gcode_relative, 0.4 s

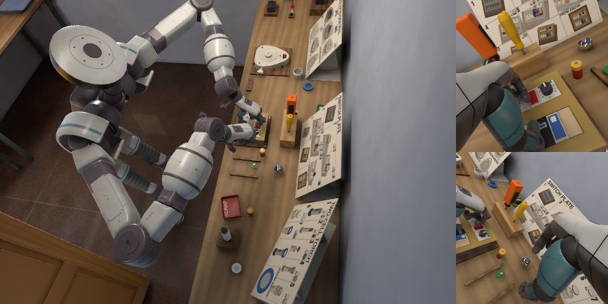R 639 -50 254, 0 0 -100, 84 54 0, 41, tips 21 16 153, 21 101 155, 9 54 93. L 624 196 59, -1 -13 -99, -100 -3 2, 24, tips 24 -27 133, 25 -87 135, 9 -55 86. Base. Camera 845 -699 1335, -21 48 -85, 97 20 -13

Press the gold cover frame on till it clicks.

T1 G91 G1 X0.0 Y0.0 Z0.0 A0.0 B0.0 C0.0 S41.3
T2 G91 G1 X-18.4 Y-1.5 Z26.5 A2.9 B1.9 C0.2 S37.7
T2 M100 (thumb) -3.7 9.9 12.5
T2 M100 (index) -2.4 -7.9 9.0
T2 M100 (middle) 0.0 1.0 4.4
